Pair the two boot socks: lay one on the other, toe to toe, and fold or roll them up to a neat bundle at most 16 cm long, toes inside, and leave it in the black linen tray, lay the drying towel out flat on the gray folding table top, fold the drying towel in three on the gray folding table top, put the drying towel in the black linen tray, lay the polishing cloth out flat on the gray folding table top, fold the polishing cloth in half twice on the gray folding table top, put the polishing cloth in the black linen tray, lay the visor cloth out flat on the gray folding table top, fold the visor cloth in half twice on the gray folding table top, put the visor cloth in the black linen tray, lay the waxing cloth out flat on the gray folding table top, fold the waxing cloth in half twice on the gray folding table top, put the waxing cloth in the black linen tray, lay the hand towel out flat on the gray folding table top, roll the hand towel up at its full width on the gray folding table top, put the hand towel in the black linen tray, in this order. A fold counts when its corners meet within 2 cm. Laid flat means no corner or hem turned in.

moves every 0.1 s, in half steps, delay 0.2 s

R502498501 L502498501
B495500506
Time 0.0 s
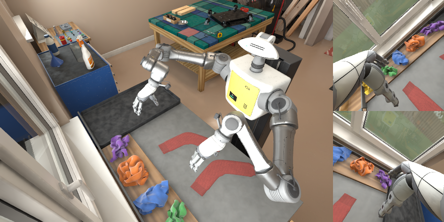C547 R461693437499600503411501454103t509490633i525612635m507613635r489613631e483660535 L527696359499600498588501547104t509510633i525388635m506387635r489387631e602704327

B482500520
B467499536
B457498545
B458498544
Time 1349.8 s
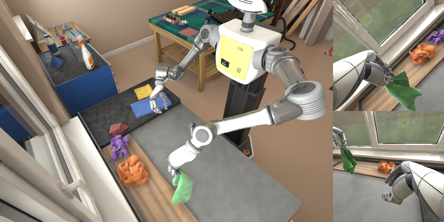C547 R480712453537580452420501440029t515528634i525573635m506574635r489574631e506722563 L496693350496600497591505541000t517458635i525445636m506447636r489449631e606617364

R495514504490500493500 L509442550501492498500t502479492
R495514504490502493500 L511446554501492498500t502479492
R493512503490502493500 L510450556501494498500t502479492
R494510501490500493500 L509452557501494498500t502479492e494466513
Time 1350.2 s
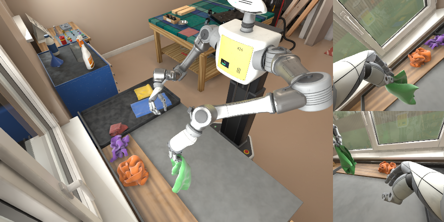C547 R478715454541574447420501440029t515528634i525573635m506574635r489574631e510724566 L498681359497600497589504546000t517458635i525445636m506447636r489449631e608609365

R496508502489500495500 L509458557502492497500t502479492
R498506503491500496500 L507460559502492497500t502479492
R500502503495500497500 L509464560501492498500t502479492
R502500501497500498500 L509466560498494499500t502479492
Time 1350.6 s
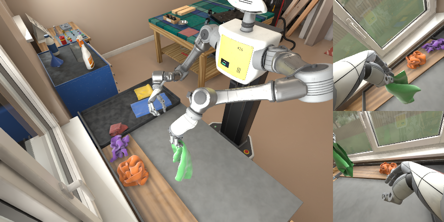C547 R477717453544568441420500440029t515528634i525573635m506574635r489574631e514725567 L500672371498600498586502551000t517458635i525445636m506447636r489449631e609602367

L507468563498494499500t502479492
L506470568501492498500t502479492e477472518
L508474569501492498500t502479492
L507476566501494498500t502479492
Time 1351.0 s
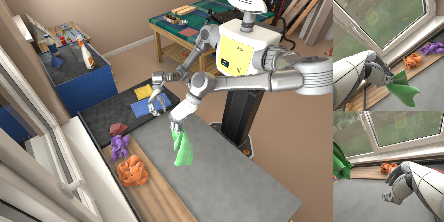C547 R477717453545566440420500440029t515528634i525573635m506574635r489574631e515726568 L501665384499600498583502556000t517458635i525445636m506447636r489449631e607597370

L505482552500496500500t502479492
L504488537500496500500t502479492
Lt502479492
Lt502479492
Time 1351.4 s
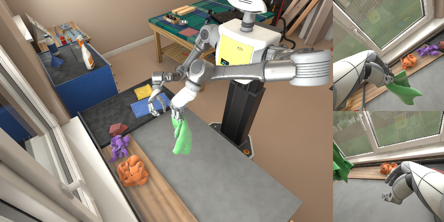C547 R477717454545566440420500440029t515528634i525573635m506574635r489574631e515726568 L501661395499600498581502559000t517458635i525445636m506447636r489449631e603592373

Lt502479492
Lt502479492
Lt502479492
Lt502479492
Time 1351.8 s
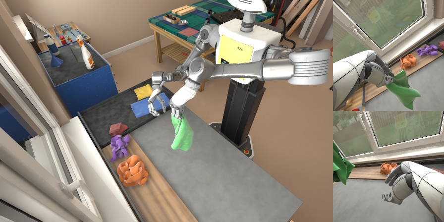C547 R477717453545566440420500440029t515528634i525573635m506574635r489574631e515726568 L501661397499600498580502560000t517458635i525445636m506447636r489449631e602592374

Lt502479492
Lt502479492
Lt502479492
Lt502479492
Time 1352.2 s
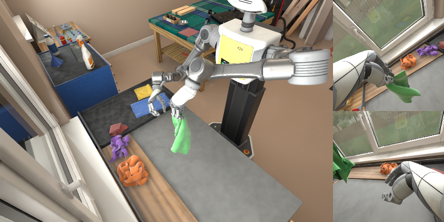C547 R477717453545566440420500440029t515528634i525573635m506574635r489574631e515726568 L501661397499600498580502560000t517458635i525445636m506447636r489449631e602592374

Lt502479492
Lt502479492
Lt502479492
R503498500 Lt502479492
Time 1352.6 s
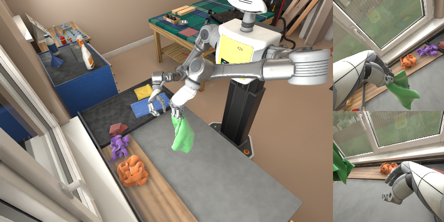C547 R477717453545566440420500440029t515528634i525573635m506574635r489574631e515726568 L501661397499600498580502560000t517458635i525445636m506447636r489449631e602592374

Lt502479492
Lt502479492
Lt502479492
Lt502479492
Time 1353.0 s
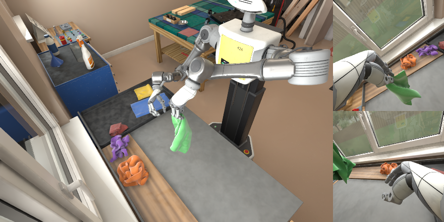C547 R477717453545566440420500440029t515528634i525573635m506574635r489574631e515726568 L501661397499600498580502560000t517458635i525445636m506447636r489449631e602592374

Lt502479492
Lt502479492
Lt502479492
Lt502479492
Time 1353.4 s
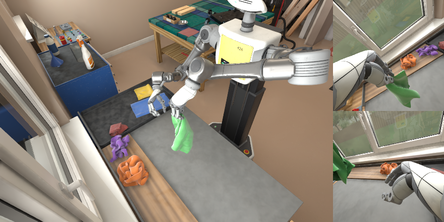C547 R477717453545566440420500440029t515528634i525573635m506574635r489574631e515726568 L501661397499600498580502560000t517458635i525445636m506447636r489449631e602592374

Lt502479492
Lt502479492
Lt502479492
R504498498t500502500i500498500m500498500r500498500 Lt502479492
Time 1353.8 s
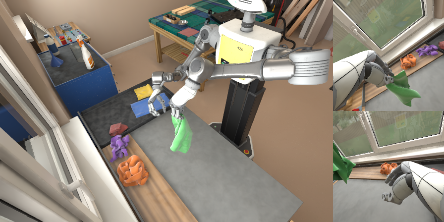C547 R477717453545566440420500440029t515528634i525573635m506574635r489574631e515726568 L501661397499600498580502560000t517458635i525445636m506447636r489449631e602592374

R511500488497502498500t500505499m500499500 Lt502479492
R518500474493504495500t501510498i500496499m500498499 Lt502479492
R527500458490504493500t500502500i500499500m500499500 L503500500t502479492
R536500445486506492500t499497500 Lt502479492
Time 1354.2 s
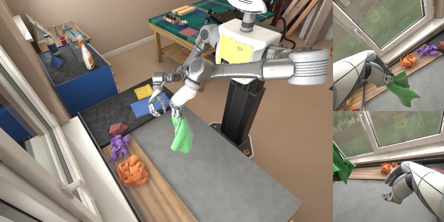C547 R478718451545565439419500441025t515531634i525572635m506572635r489572631e516727567 L501661397499600498580502560000t517458635i525445636m506447636r489449631e602592374

R540500440484508491500t499495501 Lt502479492
R543500439484508491500i500501500 Lt502479492
R540500440484506491500e542518451 Lt502479492
R539504442484506491500e525510468 Lt502479492
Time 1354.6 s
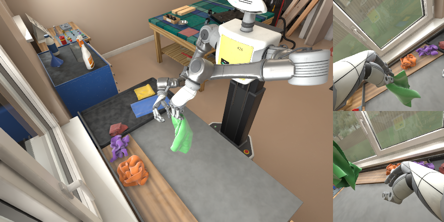C547 R486717439546555431417500444025t515530634i525571635m506572635r489572631e524731558 L501661397499600498580502560000t517458635i525445636m506447636r489449631e602592374

R537504443484508491500e512504479 Lt502479492
R540502443484508491500e509502480 Lt502479492
R541500441484508491500e511502474 Lt502479492
R541500441484508491500e515504469 Lt502479492
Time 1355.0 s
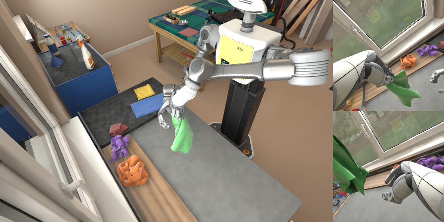C547 R494718426546544423414499449025t515530634i525572635m506571635r489572631e530734551 L501661397499600498580502560000t517458635i525445636m506447636r489449631e602592374

R540500440484506491500e517504465 Lt502479492
R536500445484506491500e520502465 Lt502479492
R530500457487506494500e519502469 Lt502479492
R521500471491504496500 L502498504t502479492
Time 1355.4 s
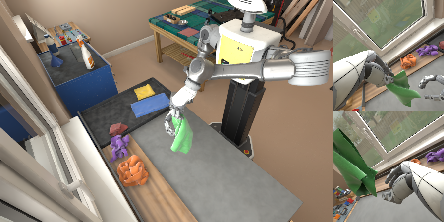C547 R502717413545533417412500453025t515530634i525572635m506571635r489572631e533735545 L502661397499600498580502560000t517458635i525445636m506447636r489449631e602592374

R512498486 Lt502479492
R504498498498502499500 Lt502479492
Lt502479492
Lt502479492
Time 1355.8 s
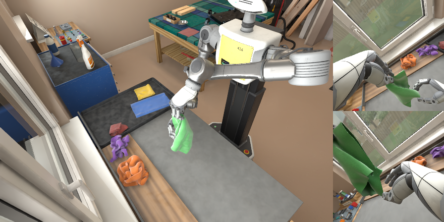C547 R506717407544527414411500455025t515530634i525572635m506571635r489572631e537735540 L502661397499600498580502560000t517458635i525445636m506447636r489449631e602592374

Lt502479492
Lt502479492
Lt502479492
Lt502479492
Lt502479492
R499498504 Lt502479492
Lt502479492
Lt502479492
Lt502479492
